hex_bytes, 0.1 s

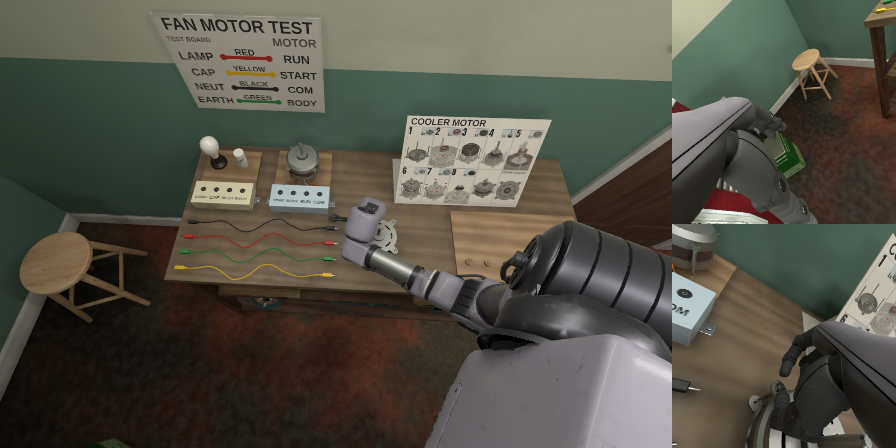R 88 876 421, 1 100 -1, 35 0 94, 7, tips 15 30 108, 22 62 110, 5 44 68, -11 41 62, -27 38 55. L -314 755 -351, 0 100 0, 91 0 -42, 96, tips 15 12 123, 26 -105 124, 5 -106 125, -16 -106 122, -40 -102 103. Base. Head -57 65. Camera 953, 0 91 42, 100 0 0

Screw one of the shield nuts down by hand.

80B8068058067FE54CEBC8008008008008008008007FF81380180180C800800800800800800800800800000800800800800800800800800800800800800800800800800800800800800
